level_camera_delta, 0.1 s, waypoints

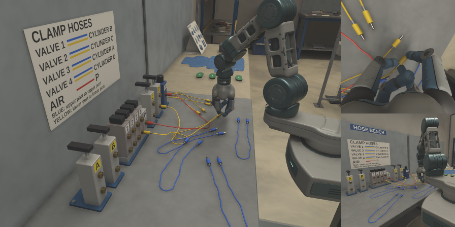R 245 556 1062, 6 100 7, 73 0 -69, 3, tips 0 -12 158, 40 0 158, 0 10 157, 23 0 99. Base. Camera 606, 0 46 89, 100 1 0

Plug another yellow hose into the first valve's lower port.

R500480500499502500497t500507496i499500500m500490495r500500500 B500500500
